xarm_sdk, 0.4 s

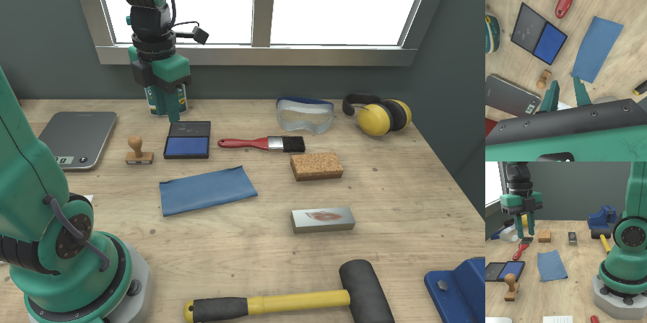R 274 140 168, 0 0 -100, 3 -100 0, 28. Camera 13 -289 514, 53 47 -70, 68 -74 3
arm.set_servo_cartesian([273.6, 139.8, 167.7, 179.9, 0.3, 1.5])
arm.set_gripper_position(217)

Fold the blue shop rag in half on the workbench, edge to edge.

arm.set_servo_cartesian([281.4, 139.6, 173.3, 179.9, -0.2, 1.5])
